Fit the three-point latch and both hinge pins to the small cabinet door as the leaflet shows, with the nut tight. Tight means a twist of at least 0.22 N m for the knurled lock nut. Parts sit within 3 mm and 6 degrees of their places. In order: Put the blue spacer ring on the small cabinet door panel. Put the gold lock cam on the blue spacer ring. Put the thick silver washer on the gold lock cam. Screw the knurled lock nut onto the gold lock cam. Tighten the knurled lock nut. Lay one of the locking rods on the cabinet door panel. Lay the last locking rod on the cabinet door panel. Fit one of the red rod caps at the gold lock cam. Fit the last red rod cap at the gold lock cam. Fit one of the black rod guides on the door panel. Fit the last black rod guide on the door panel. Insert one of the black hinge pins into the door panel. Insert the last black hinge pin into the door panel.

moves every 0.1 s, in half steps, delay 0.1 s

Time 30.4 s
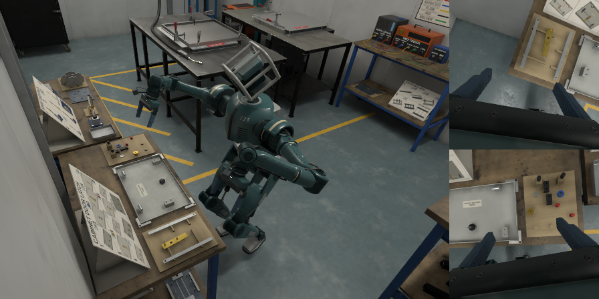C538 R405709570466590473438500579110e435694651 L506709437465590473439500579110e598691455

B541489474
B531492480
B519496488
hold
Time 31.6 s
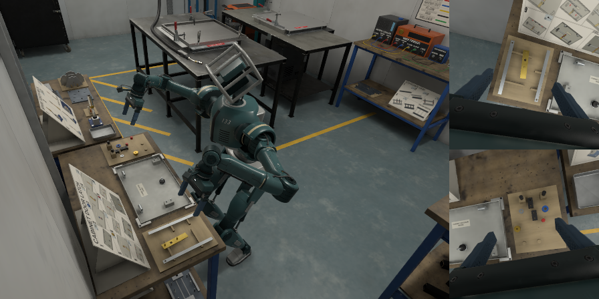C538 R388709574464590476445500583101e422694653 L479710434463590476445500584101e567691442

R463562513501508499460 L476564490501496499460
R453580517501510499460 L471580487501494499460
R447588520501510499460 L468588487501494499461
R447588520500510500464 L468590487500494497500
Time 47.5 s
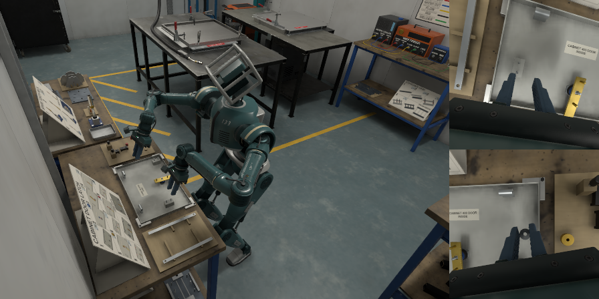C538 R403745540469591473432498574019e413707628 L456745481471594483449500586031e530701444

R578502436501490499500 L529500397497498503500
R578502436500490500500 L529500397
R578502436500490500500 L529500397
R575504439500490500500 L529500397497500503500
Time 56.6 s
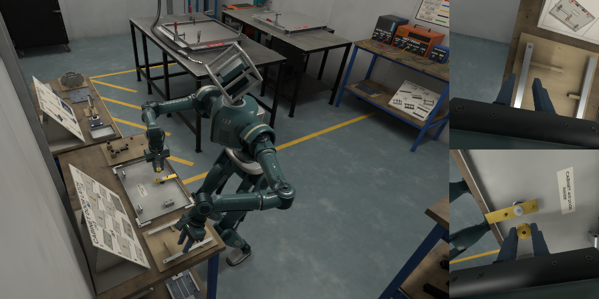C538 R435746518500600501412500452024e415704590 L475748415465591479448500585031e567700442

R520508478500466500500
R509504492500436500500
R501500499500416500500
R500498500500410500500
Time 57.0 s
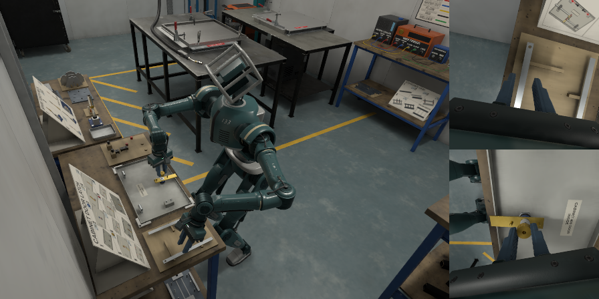C538 R438747514499600501436501423024e418704585 L475748415465591479448500585031e567700442

R500500500500408500500
R500500500500408500500
R500500500500408500500
R500498500500408500500
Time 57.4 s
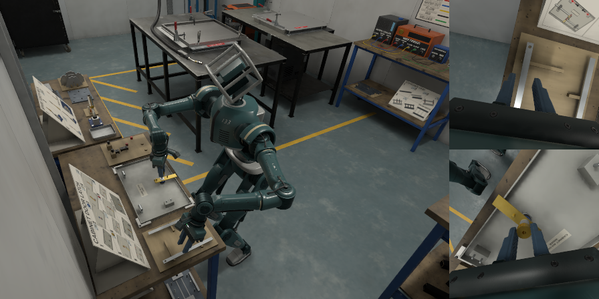C538 R438747514499600501500501400024e417703585 L475748415465591479448500585031e567700442

R500498500500408500500
R499500501500408500500
R499500501500408500500
R500500500500408500500
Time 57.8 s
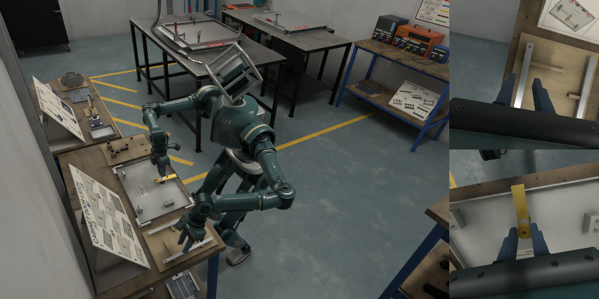C538 R438747514499600501564501423024e417702585 L475748415465591479448500585031e567700442

R500502500500430500500
R500504500500466500500
R500504500
hold
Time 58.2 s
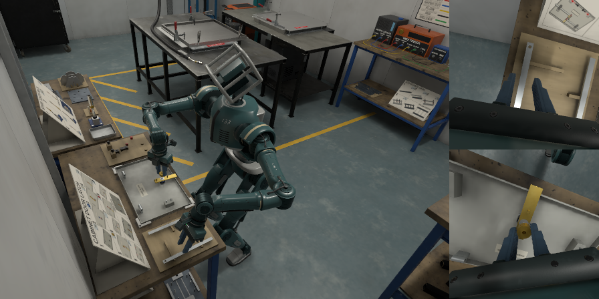C538 R438747514499600501589501455024e417702585 L475748415465591479448500585031e567700442

hold
hold
R500506500
R499510501
R500512503
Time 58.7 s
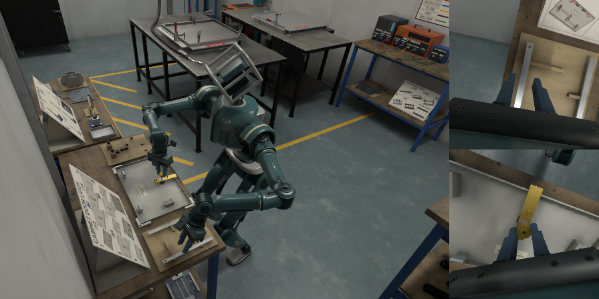C538 R438748514499600501589501455024e417702585 L475748415465591479448500585031e567700442

R501510501
R500506500
hold
hold
R500498500
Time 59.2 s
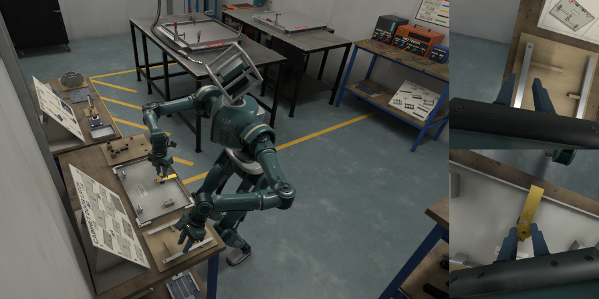C538 R438749515499600501589501455024e417703585 L475748415465591479448500585031e567700442

R500490500
R500488500
hold
hold
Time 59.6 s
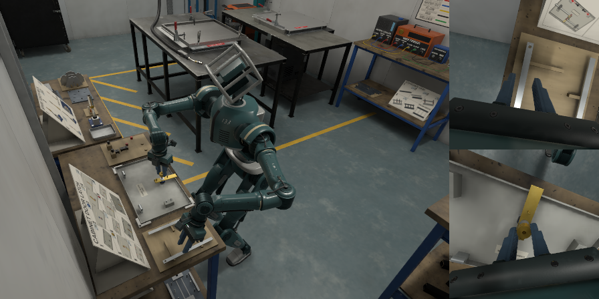C538 R438748515499600501589501455024e417702585 L475748415465591479448500585031e567701442

hold
R499504499501498501500
R497508497
R497512497
R499510499
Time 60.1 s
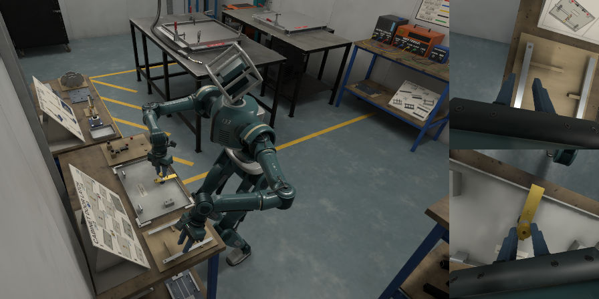C538 R438749514499600502590502456024e417702585 L475748414465591479448500585031e567700442

R500506500
hold
hold
R500500500500546500500
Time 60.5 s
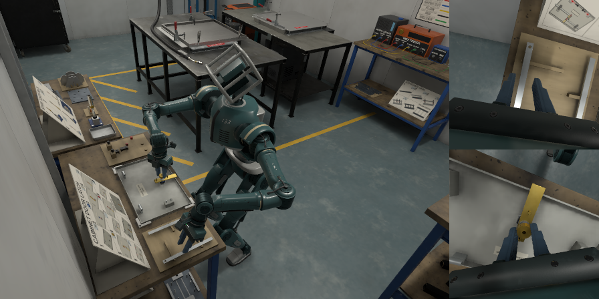C538 R438750514499600502590502456024e417703585 L475748415465591479448500585031e567700442

R500502500499590501500
R500502500499606501500
R500504500499606499500
R500504500499606499500
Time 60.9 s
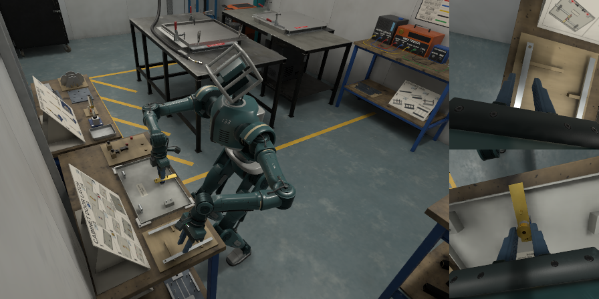C538 R438750514499600501546502411024e417704585 L475748415465591479448500585031e567700442

R500504500500608500500
R500504500500608500500
R500504500499606501500
R499504501499606501500
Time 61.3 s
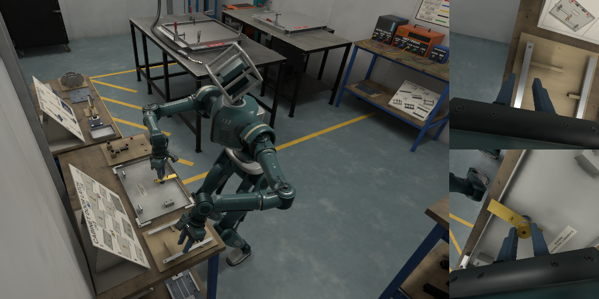C538 R438750514499600501468501405024e418705585 L475748415465591479448500585031e567700442

R499504501500608500500
R499504501499608499500
R499504501500606500500
R499504501500606500500
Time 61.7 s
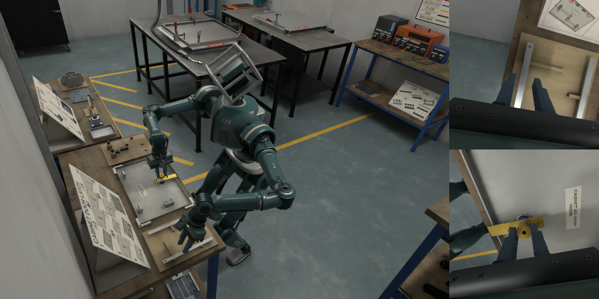C538 R438750514499600501409500458024e418706585 L475748415465591479448500585031e567700442

R499504501500608500500e503514497
R500504500500608500500
R501504501500608500500e499492501
R501504501500608500500
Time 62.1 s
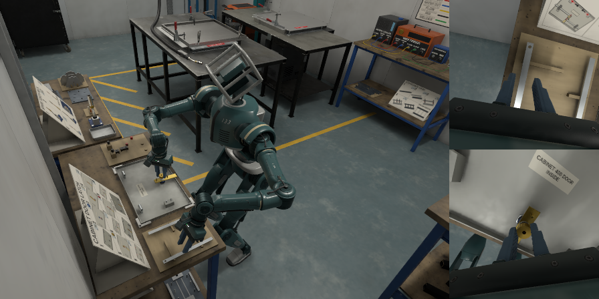C538 R438750514499600501407499536024e418708585 L475748415465591479448500585031e567700442

R501504501500606500500
R501504501500606500500
R500504500500606500500
R500502500500606500500
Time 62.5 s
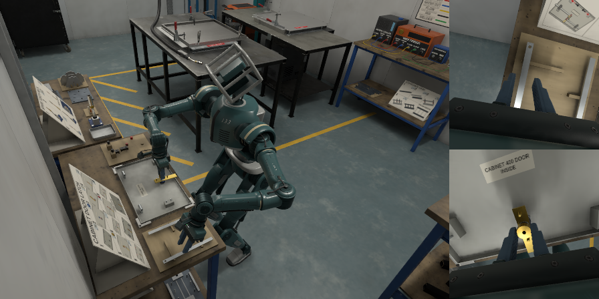C538 R438750514499600501462499592024e418707585 L475748415465591479448500585031e567700442

R500502500500608500500
R500502500500608500500
R500502500499606499500
R500502500499606499500
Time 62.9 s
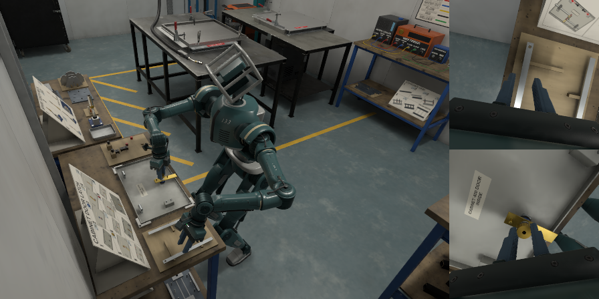C538 R438750514499600501540499592024e418709584 L475748415465591479448500585031e567700442

R500502500500600500500
R500502500500564500500
hold
hold
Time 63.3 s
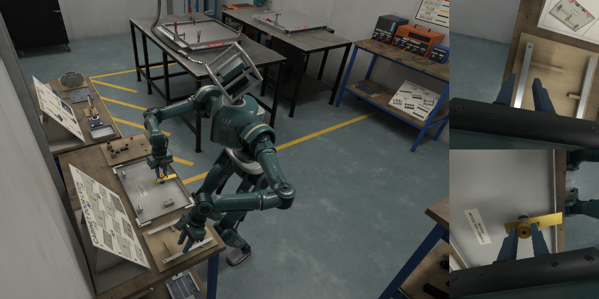C538 R438750514499600501584500554024e419711584 L475748415465591479448500585031e567700442

hold
R500502500500500500510
R500502500500500500507
hold
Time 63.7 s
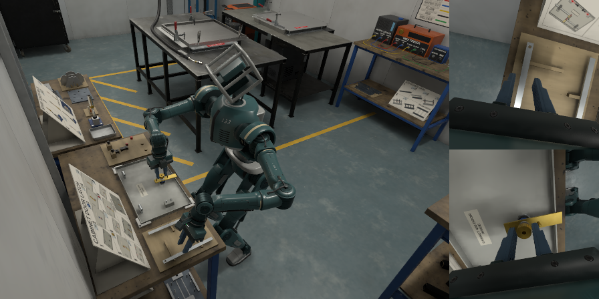C538 R438751514499600502584500554032e419711584 L475748415465591479448500585031e567700442

hold
R500500500500474500500
R500500500500430500500
R499498501500402500500
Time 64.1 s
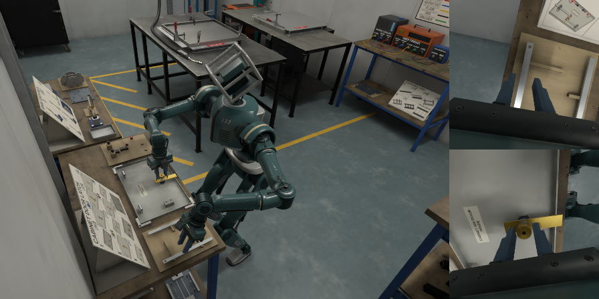C538 R438751514499600501575500566031e419711584 L475748415465591479448500585031e567700442

R499498501500392500500
R500500500500390500500
R500500500500390500500
R500500500500390500500
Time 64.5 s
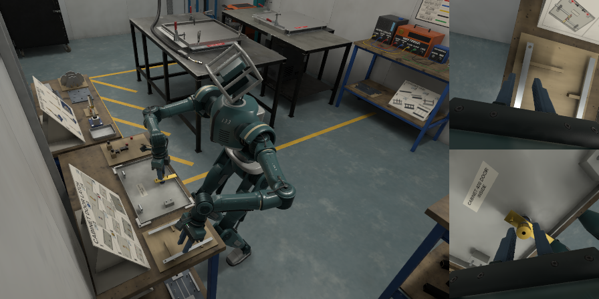C538 R438750514499600501504499600031e418708585 L475748415465591479448500585031e567700442

R500500500501390501500
R500500500500390500500
R500500500500390500500
R500500500500390500500
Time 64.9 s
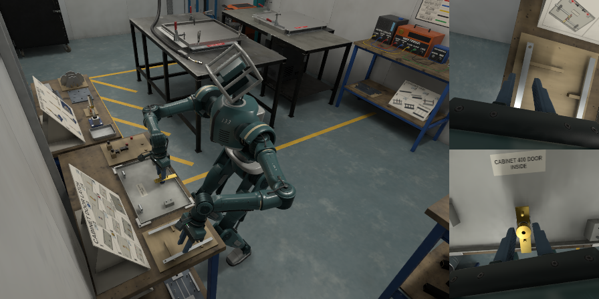C538 R438750514499600501429498570031e418706585 L475748414465591479448500585031e567700442

R500500500500390500500
R500500500500390500500
R500500500500390500500
R500500500501390501500
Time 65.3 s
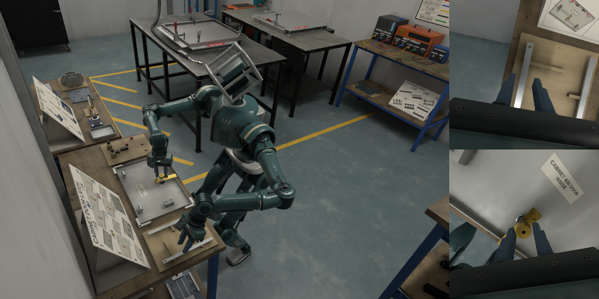C538 R438750514499600501400499495031e417705585 L475748415465591479448500585031e567700442

R500500500501390501500
R500500500501390499500
R500500500501390499500
R500500500500390500500
